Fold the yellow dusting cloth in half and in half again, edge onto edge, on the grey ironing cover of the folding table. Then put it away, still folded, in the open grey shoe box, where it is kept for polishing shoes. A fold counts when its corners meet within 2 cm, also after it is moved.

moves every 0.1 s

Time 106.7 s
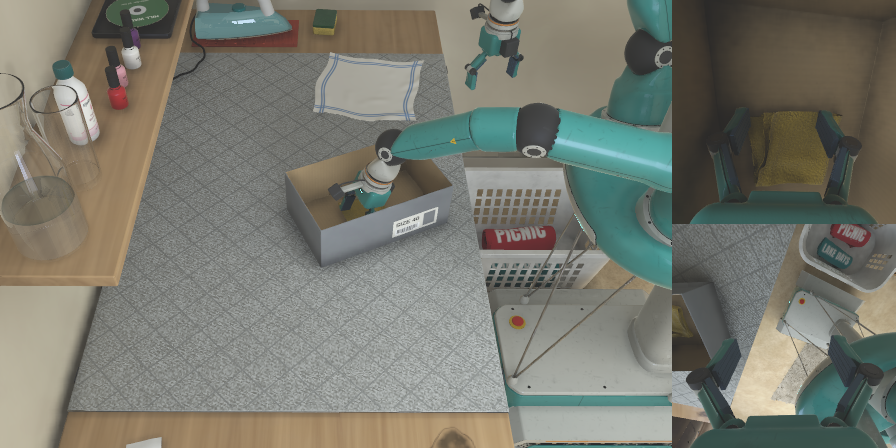C548 R585735567500600500591500542096e642638590 L509787510469595503460484590076e585699482

L497502504
L495501505
L495501505
L495501505
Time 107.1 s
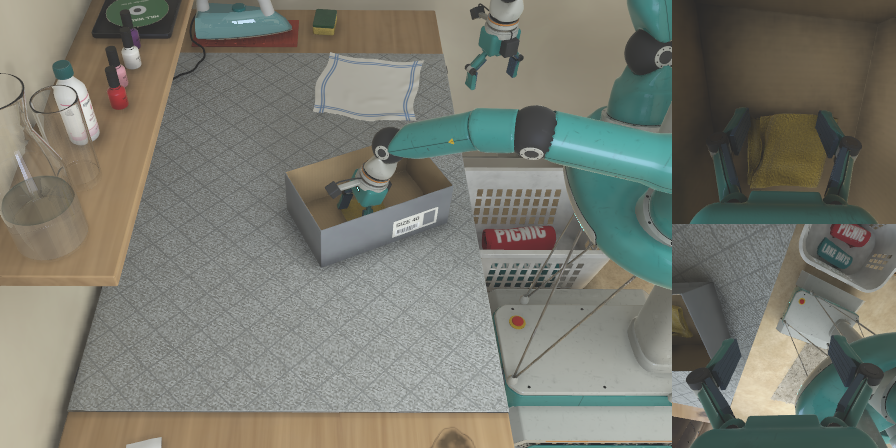C548 R585735567500600500591500542096e642638590 L507787511469595502460485590076e585702483

L496501504
L498501503
hold
hold
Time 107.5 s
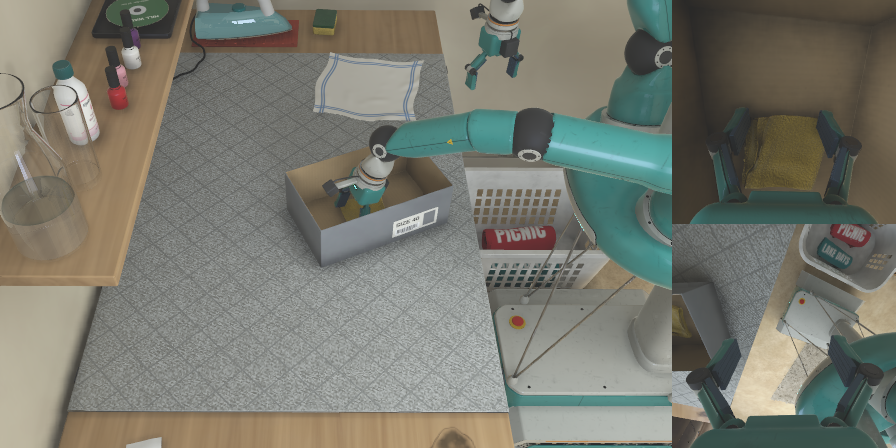C548 R585735567500600500591500542096e642638590 L506787512469595502460485590076e585704485

hold
L501499500
L502495498500500500490
L504490495
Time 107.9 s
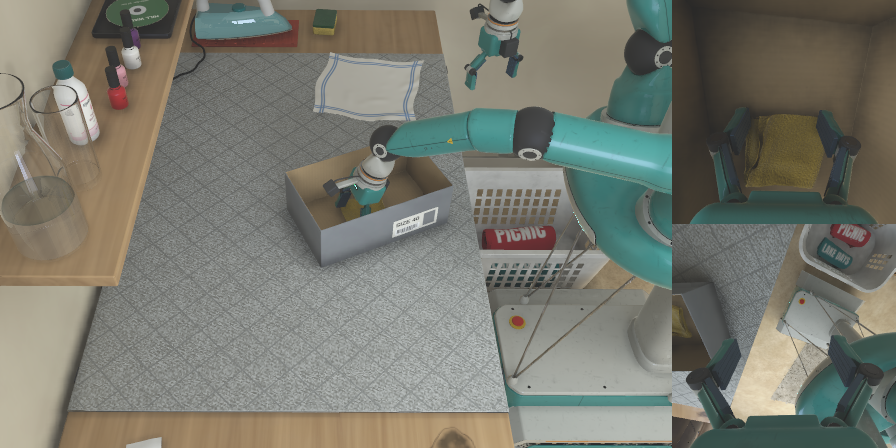C548 R585735567500600500591500542096e642638590 L506786512469595502460485590074e585702484

L506485492500500500476
L508486491498500500500
L508490492497500499481
L507495494496500498500
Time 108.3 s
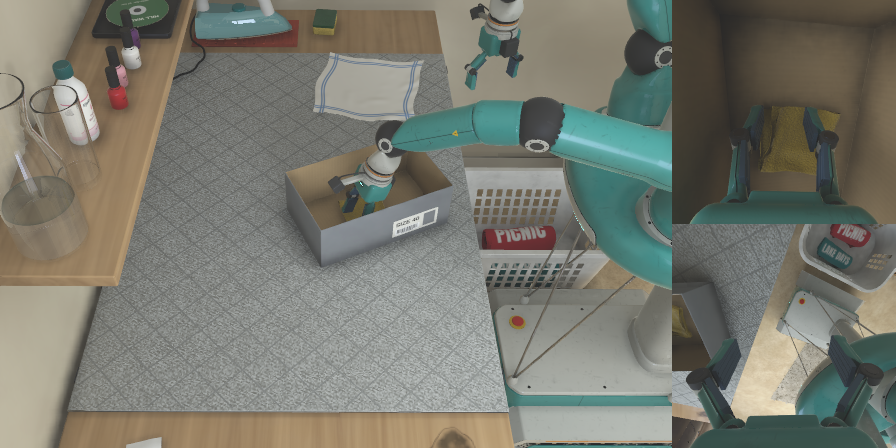C548 R585735567500600500591500542096e642638590 L509782508470595500460488591042e586695481

L505497495496500498500
hold
hold
hold
hold
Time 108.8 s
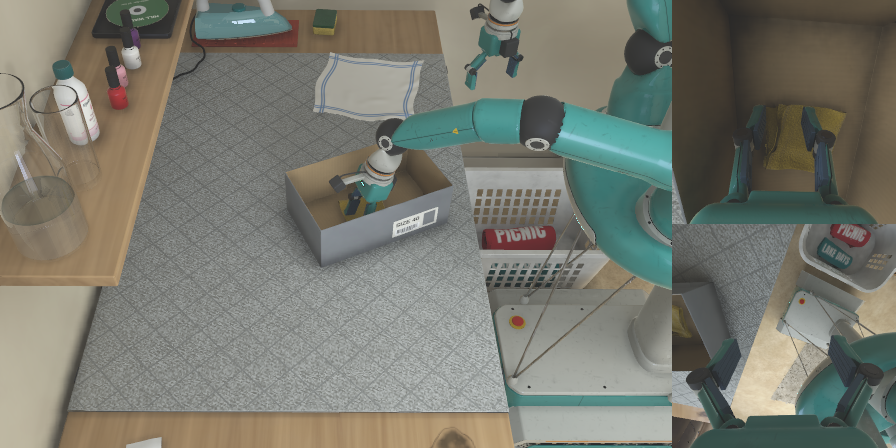C548 R585735567500600500591500542096e642638590 L510782507471596497460491591042e586695482

L506501503500500497493
L511504506500501493487
L514505508500501492500
L513506507500500492500
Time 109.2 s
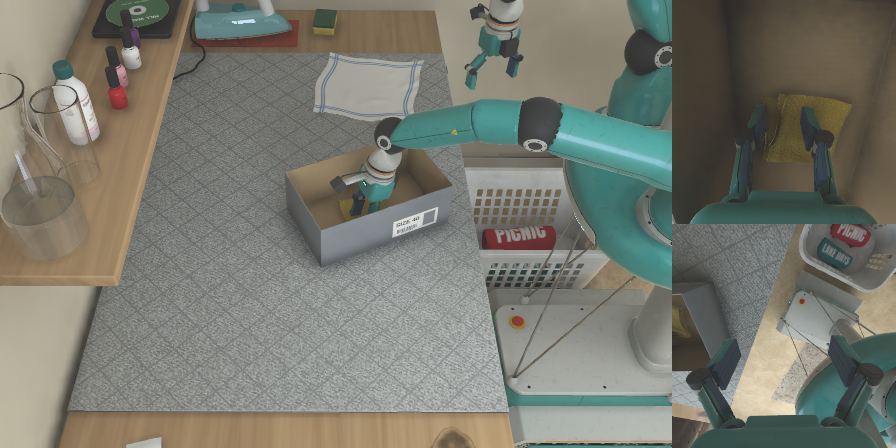C548 R585735567500600500591500542096e642638590 L513783509477597497460494591039e586697483

L509506505500500494500
L505507503500500497491
L501504502500500499500
L499501503499500499487
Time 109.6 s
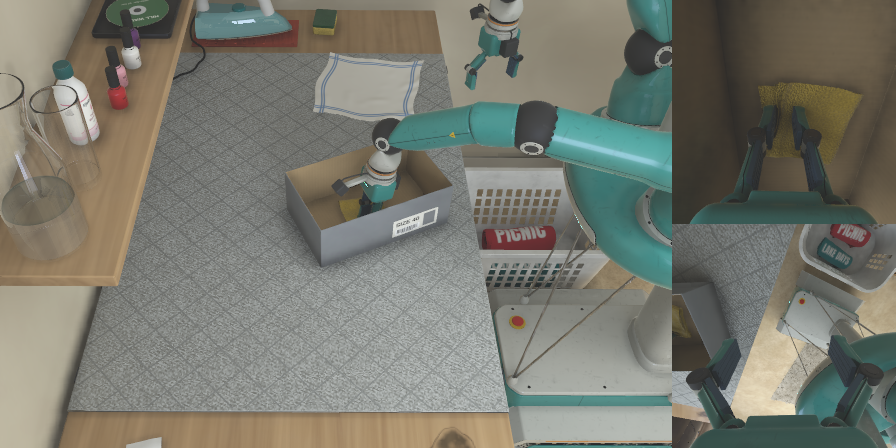C548 R585735567500600500591500542096e642638590 L516786511484599497459497591019e585700485

L498499504
L498499505499500500493
L499499504499500500495
L499499504
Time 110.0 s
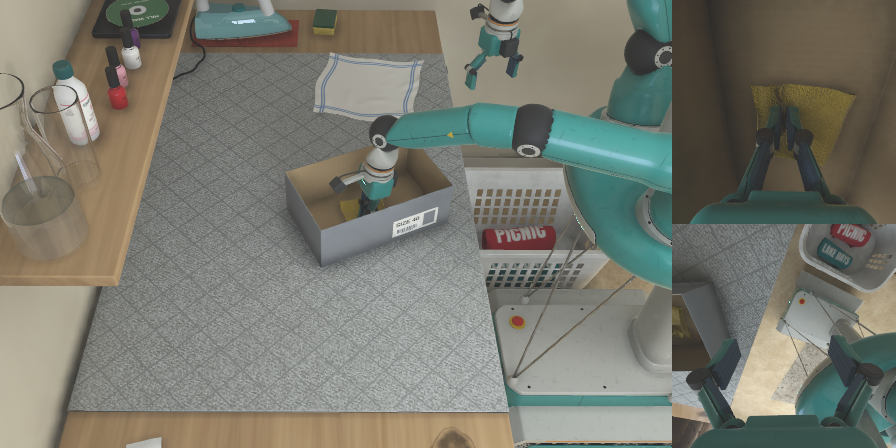C548 R585735567500600500591500542096e642638590 L515786513485599495459498591006e586704488

L499499503499500500500
hold
L500495501500500501490
L499490502501500502500
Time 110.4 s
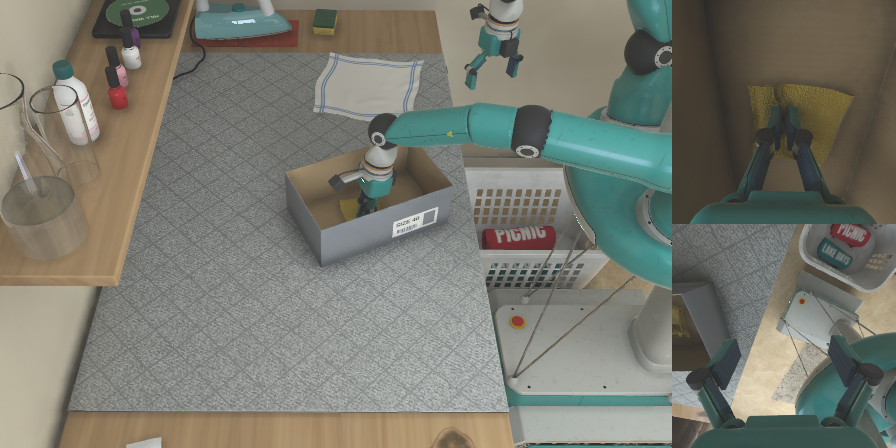C548 R585735567500600500591500542096e642638590 L515786513485599494459499591005e586705489

L499484505502500505500
L499481506503500506500
L500485504503500504500
hold
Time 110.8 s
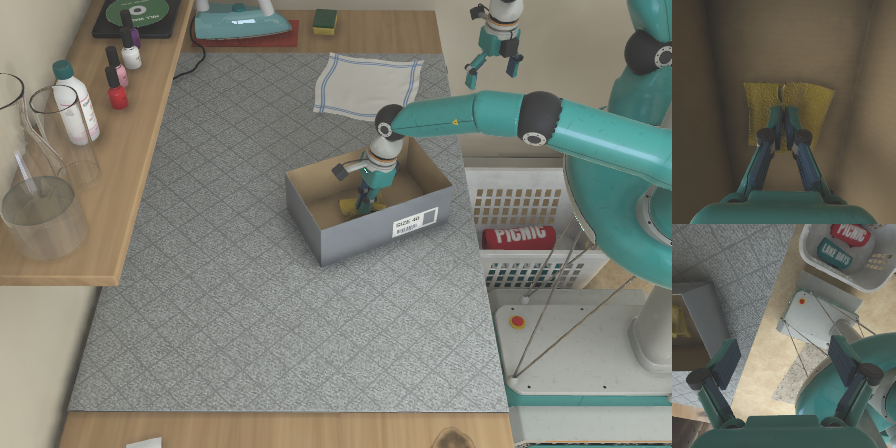C548 R585735567500600500591500542096e642638590 L514780515478598498460493591004e587696487

hold
hold
hold
L498486504501500504500
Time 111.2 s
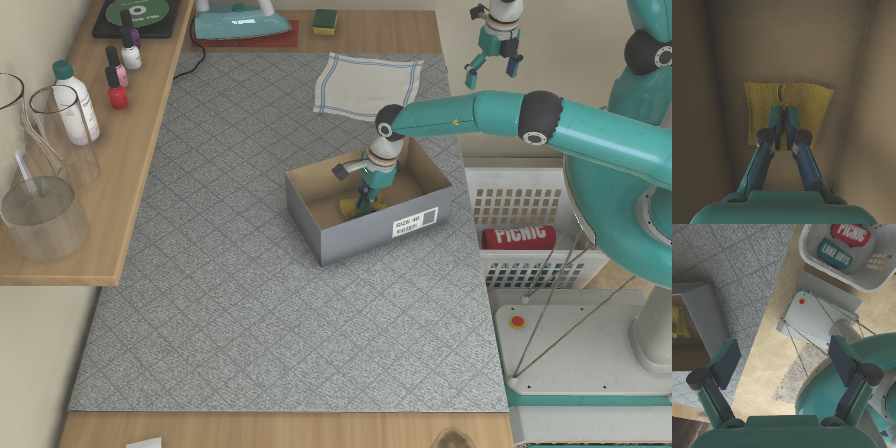C548 R585735567500600500591500542096e642638590 L514780515478598498460493591004e587696487

L496473509502499508500
L496464513503499510500
L497464514504499509500
L496464512503499508500
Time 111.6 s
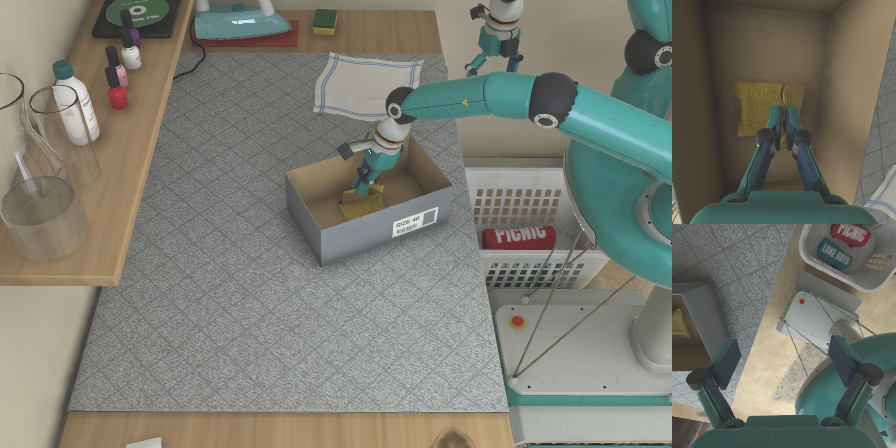C548 R585735567500600500591500542096e642638590 L512767520466594502460483590004e590685486

L496467511502499506500
L496474509502499505500
L497481507502499504500
L499488505
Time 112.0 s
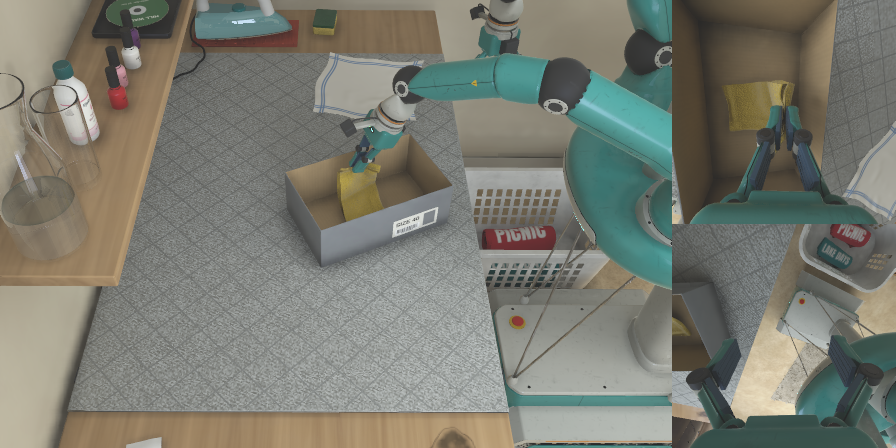C548 R585735567500600500591500542096e642638590 L511757524459591505460478589004e593679487

L499493503
L500496501
hold
hold
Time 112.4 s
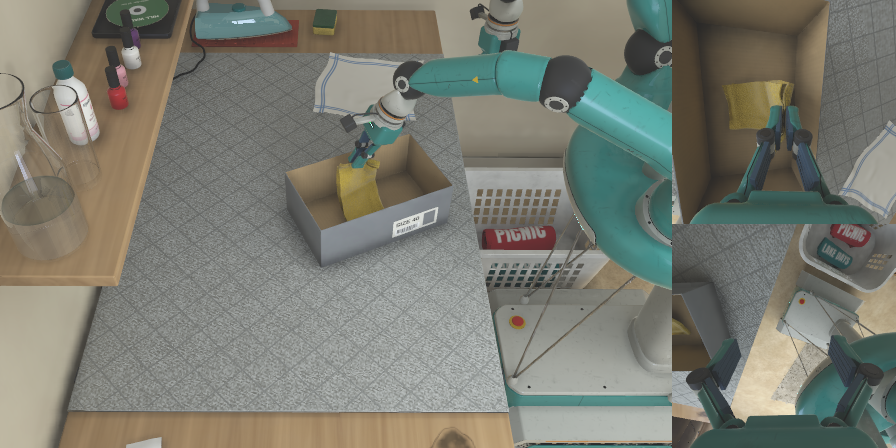C548 R585735567500600500591500542096e642638590 L510755525459591505460477589004e593678487

hold
L500498502499507502500
L499498504499513503500
L499497505499514504500
